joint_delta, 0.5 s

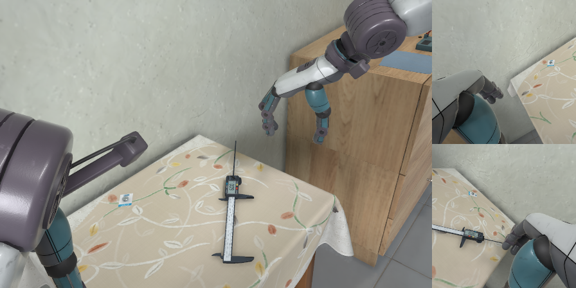R joints 10 114 10 120 78 -31 36, 677 -393 849, 1 0 -100, 96 27 1, 80, tips 22 8 153, 30 108 155, 6 109 154. L joints 85 32 -33 128 37 -115 49, 680 126 915, 0 0 -100, -100 0 0, 119, tips 21 14 152, 30 -130 154, 6 -130 154. Torso joints 280. Camera 340 172 1261, 59 -58 -56, -73 -67 -8

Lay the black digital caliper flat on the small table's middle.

R301624618418573636406497t500501500i500498499m500498500 L500500501500501500500500
